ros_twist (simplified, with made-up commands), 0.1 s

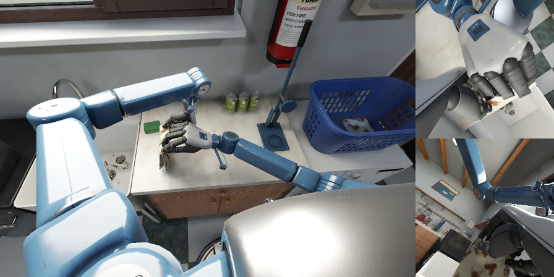R 551 320 1110, 0 92 -38, 0 38 92, 0, tips 21 55 177, 31 77 179, 5 75 178, -18 71 173, -39 73 155. L 671 319 1106, 0 86 -50, 0 50 86, 0, tips 22 -51 177, 32 -74 179, 5 -72 179, -18 -70 173, -39 -73 155. Camera 122 185 1791, 56 -5 -82, -9 -100 0

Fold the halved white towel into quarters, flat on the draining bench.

right_twist: {linear: {x: 0.003, y: 0.014, z: 0.005}, angular: {x: 0.00, y: 0.00, z: 0.00}}
right_gripper: {position: 0.000}
right_thumb: {thumb_x: 0.000, thumb_y: 0.000, thumb_z: 0.000}
right_index: {index_x: 0.000, index_y: 0.000, index_z: 0.000}
right_middle: {middle_x: 0.000, middle_y: 0.000, middle_z: 0.000}
right_ring: {ring_x: 0.000, ring_y: 0.000, ring_z: 0.000}
right_little: {little_x: 0.000, little_y: 0.000, little_z: 0.000}
left_twist: {linear: {x: -0.001, y: 0.009, z: 0.001}, angular: {x: 0.00, y: 0.00, z: 0.00}}
left_gripper: {position: 0.000}
left_thumb: {thumb_x: 0.000, thumb_y: 0.000, thumb_z: 0.000}
left_index: {index_x: 0.000, index_y: 0.000, index_z: 0.000}
left_middle: {middle_x: 0.000, middle_y: 0.000, middle_z: 0.000}
left_ring: {ring_x: 0.000, ring_y: 0.000, ring_z: 0.000}
left_little: {little_x: 0.000, little_y: 0.000, little_z: 0.000}
